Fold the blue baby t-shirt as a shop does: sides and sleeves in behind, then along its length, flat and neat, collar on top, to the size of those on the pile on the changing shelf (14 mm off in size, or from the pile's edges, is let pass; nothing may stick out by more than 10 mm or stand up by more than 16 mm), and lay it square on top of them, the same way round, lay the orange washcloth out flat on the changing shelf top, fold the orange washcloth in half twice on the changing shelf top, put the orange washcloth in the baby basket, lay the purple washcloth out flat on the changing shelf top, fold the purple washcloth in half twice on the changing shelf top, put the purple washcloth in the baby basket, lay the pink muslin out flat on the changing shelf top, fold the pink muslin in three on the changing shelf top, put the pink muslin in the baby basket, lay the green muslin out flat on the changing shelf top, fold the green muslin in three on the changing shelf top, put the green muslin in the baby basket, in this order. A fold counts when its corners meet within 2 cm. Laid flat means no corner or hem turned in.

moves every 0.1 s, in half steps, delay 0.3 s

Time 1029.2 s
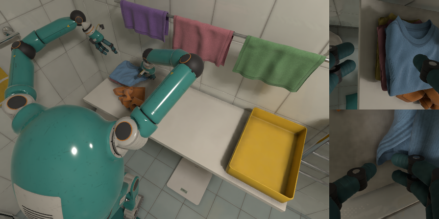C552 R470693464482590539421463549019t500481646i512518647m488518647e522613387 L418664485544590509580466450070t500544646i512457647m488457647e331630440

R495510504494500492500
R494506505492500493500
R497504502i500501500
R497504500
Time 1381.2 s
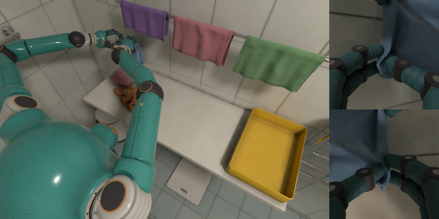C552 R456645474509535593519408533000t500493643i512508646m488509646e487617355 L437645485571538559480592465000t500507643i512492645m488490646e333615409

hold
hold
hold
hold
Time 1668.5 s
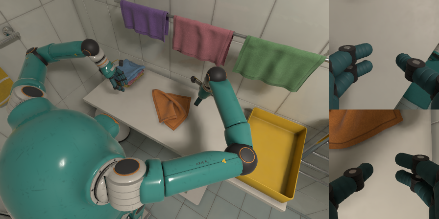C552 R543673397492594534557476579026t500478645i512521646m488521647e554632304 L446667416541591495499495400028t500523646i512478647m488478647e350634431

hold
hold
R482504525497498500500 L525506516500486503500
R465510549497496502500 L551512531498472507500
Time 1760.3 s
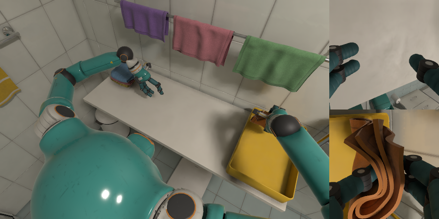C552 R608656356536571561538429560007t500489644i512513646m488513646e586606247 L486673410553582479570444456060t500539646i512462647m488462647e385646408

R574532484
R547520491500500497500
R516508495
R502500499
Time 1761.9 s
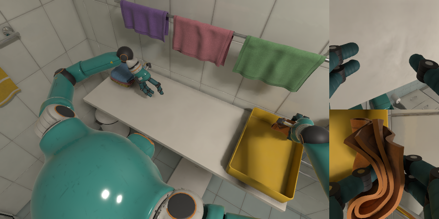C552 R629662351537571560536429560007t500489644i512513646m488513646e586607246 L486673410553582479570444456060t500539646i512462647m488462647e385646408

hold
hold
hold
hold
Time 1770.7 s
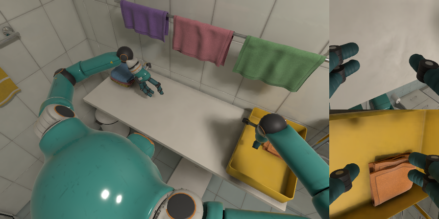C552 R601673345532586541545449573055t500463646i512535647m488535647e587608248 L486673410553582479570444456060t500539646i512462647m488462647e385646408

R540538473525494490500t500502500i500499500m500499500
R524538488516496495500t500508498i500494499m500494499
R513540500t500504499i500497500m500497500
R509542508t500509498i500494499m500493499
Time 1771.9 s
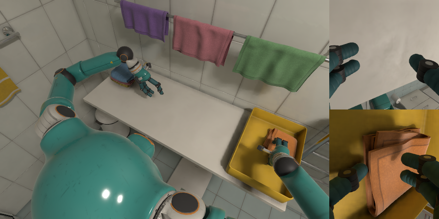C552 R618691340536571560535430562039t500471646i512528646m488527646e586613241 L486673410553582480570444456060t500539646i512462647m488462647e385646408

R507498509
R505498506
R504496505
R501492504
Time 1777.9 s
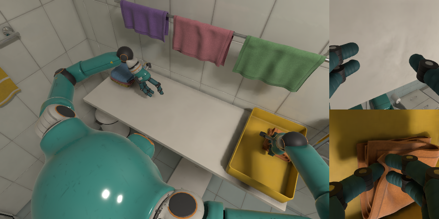C552 R618691345524588540545453576004t500489645i512510646m488510646e589614254 L486673410553582480570444456060t500539646i512462647m488462647e385646408

R496500495497500500500t500497500i500504500m500504500
R498484497490502503500t500494500i500506500m500506500
R500466500483502508500t500497500i500504500m500503500
R500450500480500511500t500495500i500505500m500505500
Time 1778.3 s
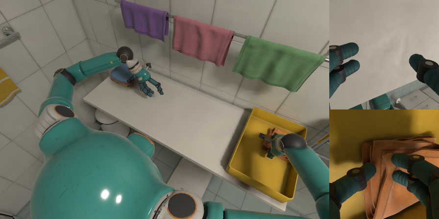C552 R617692344524588540545453576022t500480645i512519647m488519647e589613253 L487673410553582479570444456060t500539646i512462647m488462647e385645408

R496444501479500509500
R481444505483502504500t500491500i500508500m500509500
R462448510486504498500t500497500i500503500m500503500
R439452520489506496500t500490500i500510500m500510500
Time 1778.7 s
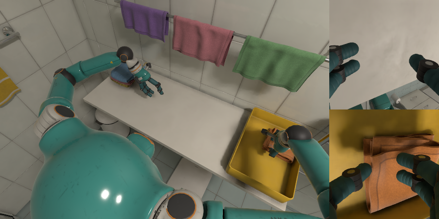C552 R617684343519594529548465581032t500475646i512524647m488524647e589610257 L487673410553582480570444456060t500539646i512462647m488462647e385645408

R424456530489506493500t500497500i500504500m500503500
R419468536488504494500t500490500i500511500m500511500
R420478541489504496500t500497500i500503500m500503500e496484565
R426490541490504497500t500490500i500510500m500510500
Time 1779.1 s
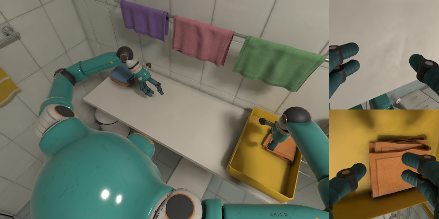C552 R607673346521596519550472582048t500467646i512532647m488532647e589606263 L486673410553583480570444456060t500539646i512462647m488462647e385645408

R431496542490502497500t500497500i500504500m500503500
R435500544490502497500t500491500i500509500m500509500
R437500545492502499500t500496500i500504500m500504500
R435502544492500499500t500493500i500507500m500507500
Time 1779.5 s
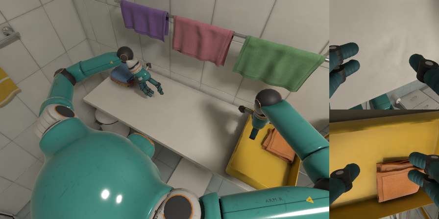C552 R591669355525596511552477582064t500459646i512540647m488540647e587604278 L486673410553583479570444456060t500539646i512462647m488462647e385646408

R438500541492500499500
R460500527
hold
hold
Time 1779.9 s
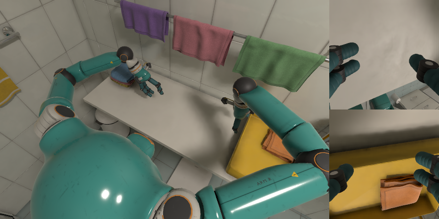C552 R577669364526596505552482583077t500452646i512547647m488546647e584605293 L487673410553583480570444456060t500539646i512462647m488462647e385645408

hold
hold
hold
B500502500
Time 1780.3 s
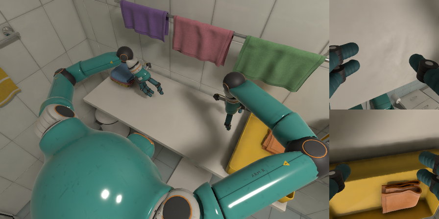C552 R574669367526596503552483583081t500450646i512549647m488548647e583605295 L487673410553583480570444456060t500539646i512462647m488462647e385645408

B499505500
B499510500
B499516500
B499521500
B499526500
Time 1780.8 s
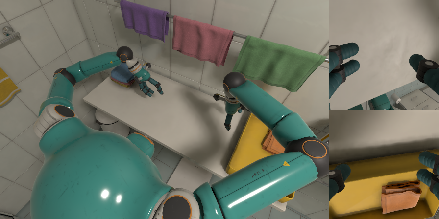C552 R573669367526596503552483583081t500450646i512549647m488548647e581605296 L486673411553583480570444456060t500539646i512462647m488462647e383646409

B498529500
B498532500
B498534500
B498536500
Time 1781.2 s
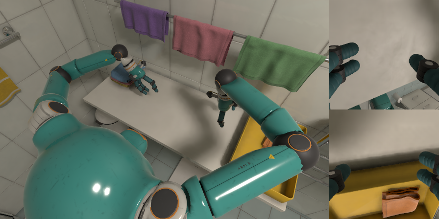C552 R566669372526596503552483583081t500450646i512549647m488548647e575605300 L479673415553583480570444456060t500539646i512462647m488462647e377646413

B498537500
B498537500
B498536500
B498534500
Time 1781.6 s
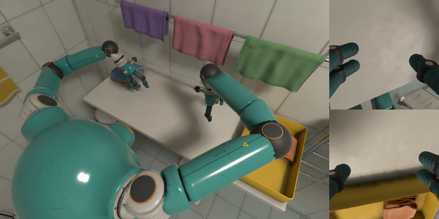C552 R554669379526596503552483583081t500450646i512549647m488548647e563605308 L466673423553583480570444456060t500539646i512462647m488462647e364646420

B498531500
B498528500
B499524500
B499520500
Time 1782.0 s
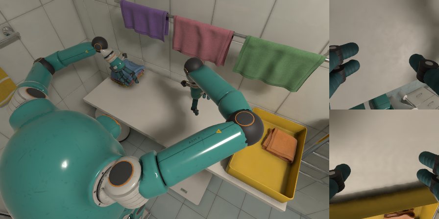C552 R540669388526596503552483583081t500450646i512549647m488548647e549605316 L453673431553582479570444456060t500539646i512462647m488462647e351646429

B499515500
B500509500
hold
hold
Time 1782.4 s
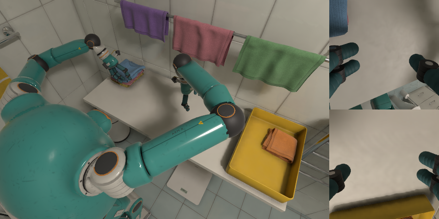C552 R530669394526596503552483583081t500450646i512549647m488548647e539605323 L443673437553582479570444456060t500539646i512462647m488462647e341646435

hold
R500500500
hold
hold
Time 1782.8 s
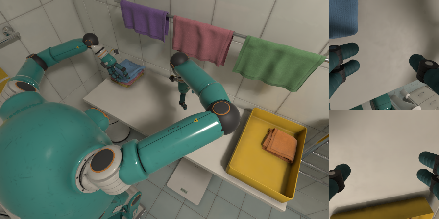C552 R530669395526596503552483583081t500450646i512549647m488548647e538605323 L442673438553582479570444456060t500539646i512462647m488462647e340646436

hold
hold
R492490493511508504500t500503500m500499500 L497488500508500497500t500498500i500502500m500502500
R484480490522516508500t500507500i500498500m500497500 L496476501515502490500t500494499i500504499m500505499
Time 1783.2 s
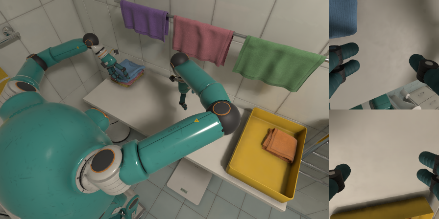C552 R530669395526596503552483583081t500450646i512549647m488548647e538605323 L442673438553582479570444456060t500539646i512462647m488462647e340646436

R482474487526518510500t500504500i500497500m500496500 L496470501517502489500t500497500i500502500m500502500
R481476489526518510500t500503500i500496500m500496500 L496472501517502489500t500493499i500506499m500506499
R481476495526518510500i500496500m500496500 L495470504518502491500t500498500i500501500m500502500
R480476498524518511500i500496500m500495500 L495470504518502491500t500500501m500501500
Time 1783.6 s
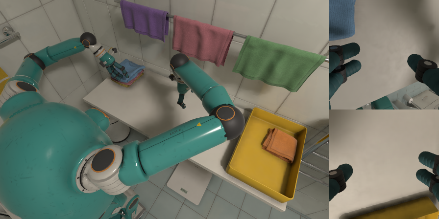C552 R527666393523596514560475576074t500455646i512547647m488546647e540604317 L441669438557581486567444450053t500535645i512465646m488465647e337644435

R480474498524520511500t500503500i500496500 L494470502517502489500t500501500i500500501
R479472499526520510500t500504500i500496500m500495500 L495470504517502489500i500500501
R478472502526518510500t500504500i500495500 L495468504517502489500t500496499i500503500m500503500
R480472503526518510500t500505500m500495500 L494468505517502489500t500498500
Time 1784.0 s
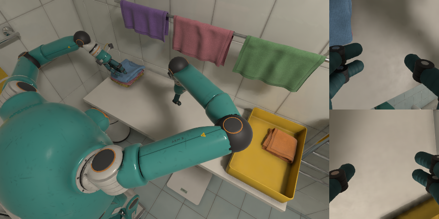C552 R523661393519594527571467563069t500456646i512543647m488542647e542603310 L441663439562578495563447443050t500534646i512466646m488467646e334641434

R479472506525518508500t500505500i500495500 L494470505517502489500t500496500i500504500m500503500
R479472509526518510500t500502499i500498499m500498499 L494468505520502489500t500498500m500502500
R479472509524518511500t500506499i500495499m500495499 L494468505518502491500t500496500i500503500m500503500
R479470509524518511500t500505500i500495500m500495500 L495468504517504489500t500499500
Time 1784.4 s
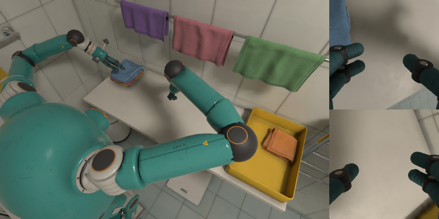C552 R518655394518589543581462545059t500461646i512539647m488537647e543602304 L439656440568573503557449436045t500531645i512469646m488469647e329639433

R479470512526518510500i500495500 L495468507517504489500t500496499i500504499m500503499
R477470513526518510500t500501500i500499500m500499500 L495468507517502489500t500499500i500503500m500502500
R477470513525518508500t500505499i500496499m500496499 L495466507517502489500t500496500i500503500m500503500
R477470513526518510500t500501500i500499500m500499500e498494504 L495466507518502488500t500500501i500500501m500501501
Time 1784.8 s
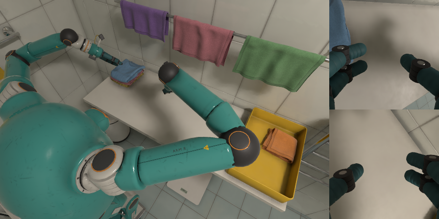C552 R514648396519580557588461526048t500467645i512533647m488532646e543602301 L438649442574566511552454428039t500528645i512472647m488472646e325636430

R478470515527512514500t500504500i500497500m500497500 L493466508520500489500t500496499i500503499m500503499
R480468516526506520500t500502501 L495466509520500489500t500501500i500500501m500499500
R479468522526502523500t500502500m500499500 L498466514518500488500i500499500m500499500
R480466526527500522500t500505499i500495500m500496500 L500466516520500487500i500499500
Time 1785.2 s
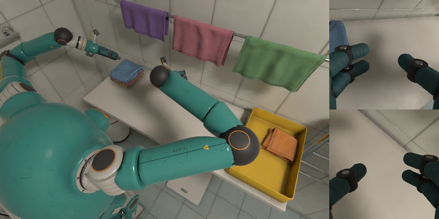C552 R509642400521569569593465507043t500470645i512531646m488529646e543601301 L437642443580558519548460422034t500526645i512474647m488474647e321634428

R480464529527502522500t500502500i500499500m500499500 L501464520520500487500
R479464532527502522500t500505499i500497499m500497499 L502464522518500488500i500501500
R477464536526502523500t500498500i500499500m500500501 L504464525520500489500m500501500
R478464540527502522500t500499501i500501501m500501501 L504464525521500488500
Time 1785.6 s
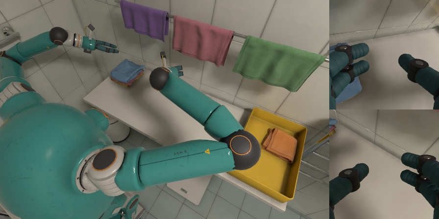C552 R504633406512555583598482498035t500474645i512527646m488526646e543604300 L437633447585545528544469416035t500526645i512474646m488474646e318634426

R480462542527502522500t500498501i500500501m500500501e500520528 L504462527520500487500
R478462543527502522500i500501500e499522531 L504462530520500487500
R477460544527502522500i500498500 L504460530520500487500
R478464543526502520500m500499500 L504464527518500488500
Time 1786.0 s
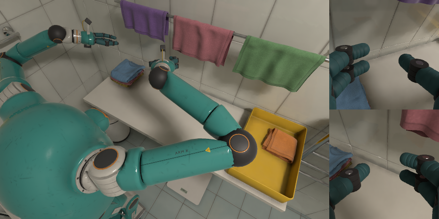C552 R499626414506541591600496495036t500474645i512527647m488527647e544607303 L438626452588535533542476412034t500526645i512475647m488475646e318635426

R488480527516500513500 L504480517512500493500
R497492510507500505500 L502492506
hold
hold
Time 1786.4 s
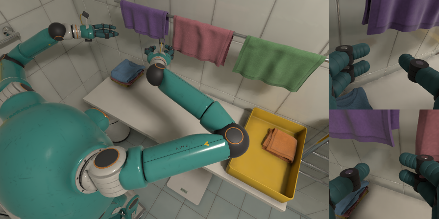C552 R495618423502523597599513495035t500474646i512525647m488525647e543614312 L439617459591522537540485410034t500526645i512475647m488475646e319638426

hold
R500500500
hold
hold
hold
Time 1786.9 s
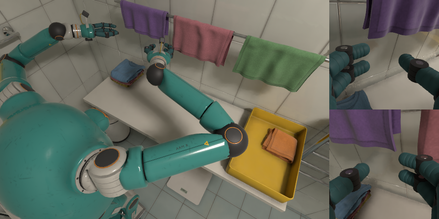C552 R495617423502522597599513495034t500474646i512525647m488525647e543614312 L439617458591521537540486410034t500526645i512475647m488475646e319638426

R507498525 L517498515
R513496548 L533496532
R514500556 L537496537
R513500548t500501500m500499500 L534498529
R509498537 L527498522t500497500i500503500m500502500
R507498531i500499500 L527500517t500499500i500501500m500501500
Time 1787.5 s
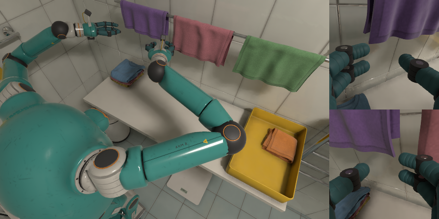C552 R497617430502523597599513495034t500474646i512525647m488525647e542615317 L443617463591521537540485409034t500526645i512475647m488475646e326638430

R504500525e494496518 L523500513t500497499i500503499m500503499
R502500519m500499500 L521500507t500499500i500501500m500501500
R499500511t500504499i500497499m500496499 L517500502t500497500i500503500m500502500
R493500508t500503500i500497500m500497500 L515500496t500499501i500501501
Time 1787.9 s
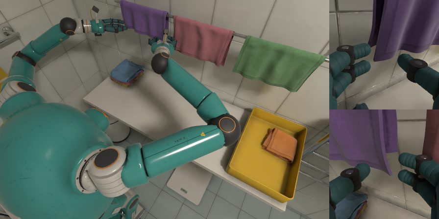C552 R499617438502523597599513495033t500475646i512525647m488524647e541615322 L450616467591521536540486409031t500525645i512477647m488476646e332639434

R491500507t500503499m500498499 L512500493t500498500i500502500m500502500
R491500507t500502500i500498500m500498500 L512500493t500492498i500507498m500507499
R489500506t500502500 L512500493t500486495i500512496m500511497
R491500505t500505499i500496499m500496499 L512500493m500510497
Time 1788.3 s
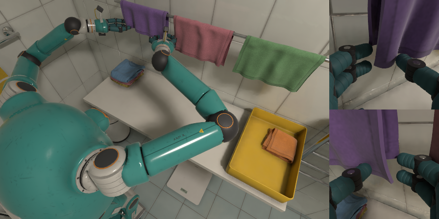C552 R498617440502523597599513495028t500477645i512522646m488522646e540615324 L453616467591521537540486409027t500522645i512479647m488478646e335640435

Rt500509497i500493498m500492498 L506500495t500495499i500505499m500505499
R498500501t500509497i500493498 Lt500501502i500501501m500501501
Rt500504499i500496499m500496499 Lt500503503i500499502m500499502
Rt500500501m500499501 L500500500t500503502
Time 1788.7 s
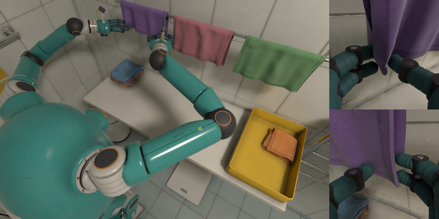C552 R496617441502523597599513495023t500480645i512520646m488520646e539616326 L456616466591521537540486409006t500511641i512488644m488487644e338641436

Rt500498502i500501501m500501501 Li500499501
R500500500t500498501
Rt500498501i500501501 Lt500502501m500499501
hold
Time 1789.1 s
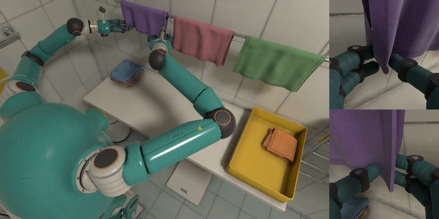C552 R496617442502523597599513495011t500486644i512515645m488514645e539616326 L456616465591521537540486409009t500513644i512488645m488487646e338641436

Rm500501501 Li500499501
Rt500499501i500501501
hold
hold
Ri500499500
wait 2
Lt500501501i500499500m500499500
Rt500499500i500501500m500501500 Lt500502501i500498500m500498500
Rt500498500 Lt500503501i500497500m500497500
Lt500502500i500497500m500498500
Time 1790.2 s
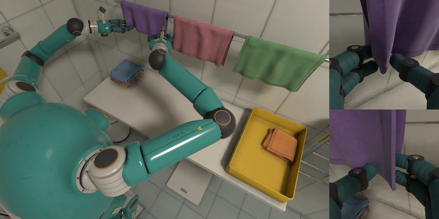C552 R496617442502523597599513495015t500484645i512516647m488515646e539616326 L456616465591521537540486409012t500515645i512487647m488486647e338641436

Rm500501500
Rt500503500i500497500m500498500 Lt500499500i500501500
Rt500505499i500496499m500496499 Lt500493498i500505499m500504499
Rt500511496i500492497m500492497 Lt500488496i500509497m500509497
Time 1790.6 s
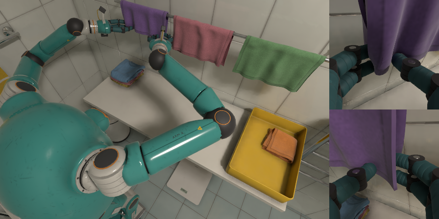C552 R496617442502523597599513495018t500482645i512517647m488516646e539616326 L456616465591521537540486409018t500518646i512483647m488483647e338641436

Rt500514494i500489496m500489496 Lt500485494i500511496m500512496
Rm500491497 Li500509497
Rt500507497i500493498m500493498 Lt500491496i500508497m500508497
Rt500507497
